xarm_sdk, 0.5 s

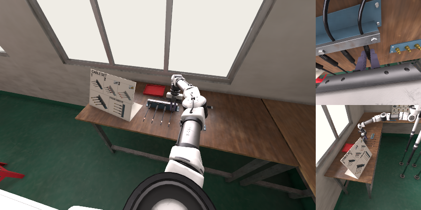R 853 43 826, -35 0 -94, 0 -100 0, 13. Base. Camera 249 18 1473, 68 16 -71, 23 -97 0
arm.set_servo_cartesian([852.7, 43.3, 826.1, 180.0, 20.5, 0.2])
arm.set_gripper_position(104)
base.move(0.0, 0.0, 0.0)

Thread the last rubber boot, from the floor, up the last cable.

arm.set_servo_cartesian([852.8, 43.3, 826.0, 179.8, 21.0, 0.2])
arm.set_gripper_position(235)
base.move(0.1, 0.1, 0.0)
